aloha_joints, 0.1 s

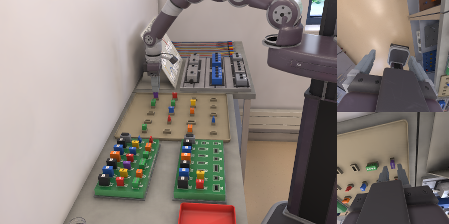R joints 78 67 9 66 0 38 -18, 163 -684 64, 0 0 -100, -87 -49 0, 27. L joints 1 38 20 78 0 43 -1, 523 195 193, 0 0 -100, 0 -100 0, 94. Torso joints 830. Base. Camera 1205 176 644, -70 -54 -46, -59 81 -4
[0.017, 0.668, 0.354, 1.366, 0.000, 0.754, -0.017, 1.00, 1.367, 1.173, 0.151, 1.150, 0.001, 0.666, -0.311, 0.28, 0.830, 0.000, 0.000, 0.000]

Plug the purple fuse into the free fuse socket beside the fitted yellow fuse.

[0.015, 0.667, 0.354, 1.366, -0.001, 0.754, -0.015, 1.00, 1.367, 1.199, 0.152, 1.130, 0.000, 0.658, -0.309, 0.28, 0.830, 0.000, 0.000, 0.000]
